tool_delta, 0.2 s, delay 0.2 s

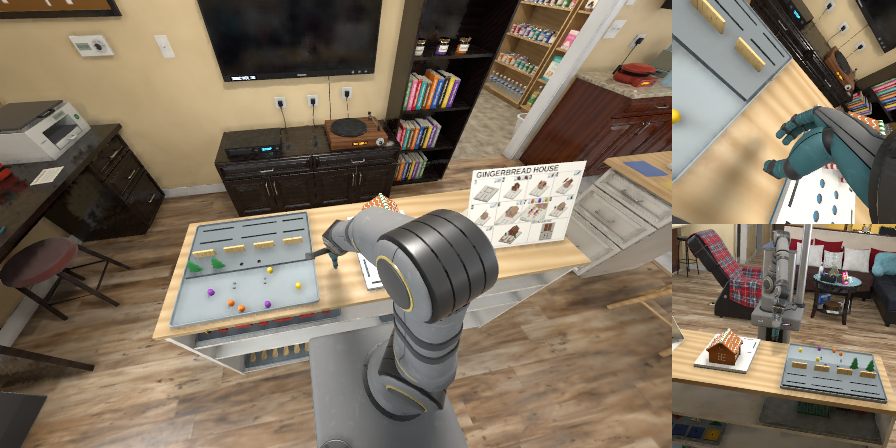R -3 620 381, 5 98 -20, -8 21 98, 33, tips 13 17 105, 20 62 105, 6 63 105. Base. Camera 1555, 0 76 65, 100 0 0

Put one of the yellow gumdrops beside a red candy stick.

R599474524477506519501t500500500m500500500 B500500500
